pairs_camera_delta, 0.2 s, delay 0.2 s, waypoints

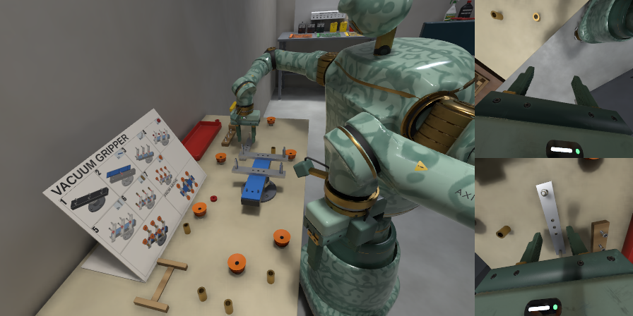R 38 -79 1039, 7 83 55, -97 -8 24, 48. L 167 162 430, 7 83 56, 92 -26 28, 74. Base. Camera 566, -7 -83 -55

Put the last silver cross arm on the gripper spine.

R: position x=+3 y=+31 z=+24 rotation rx=+0.0 ry=+0.3 rz=+0.4 | L: rotation rx=+0.2 ry=+0.2 rz=-0.2 | base forward=+0 left=+0 turn_left=+0.1
